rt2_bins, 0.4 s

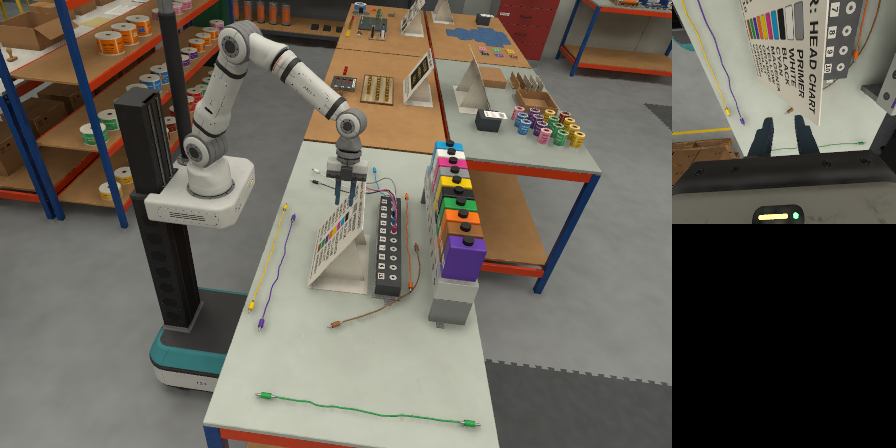R 545 -222 318, 1 -21 -98, 100 1 1, 27. Base. Camera 599 -1275 1066, -5 78 -62, 99 12 7

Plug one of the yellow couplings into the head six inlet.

0 82 93 99 95 128 128 191 128 128 128
